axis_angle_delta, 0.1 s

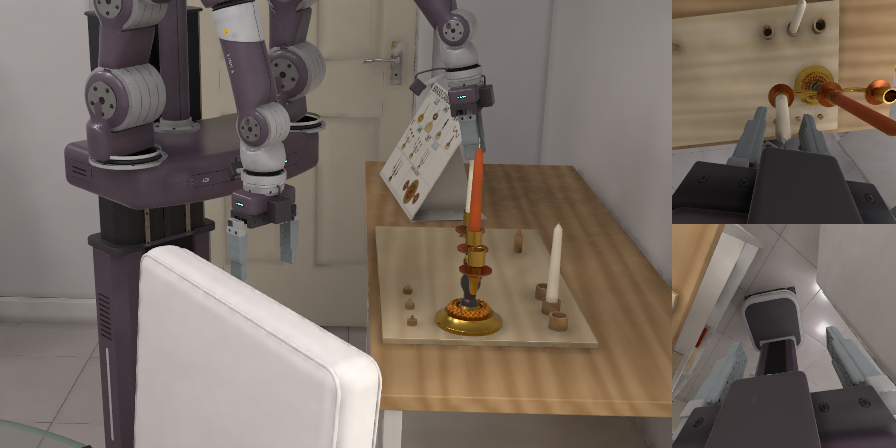R 327 -123 196, 0 0 -100, 0 -100 0, 94. L 381 348 311, 18 9 -98, 45 -89 0, 40. Base. Camera 1423 -1092 751, -66 68 -32, 71 70 2

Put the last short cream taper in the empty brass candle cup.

right position: 0.0 0.0 0.0
left position: -0.5 -0.3 1.3
base: 0.0 0.0 0.0
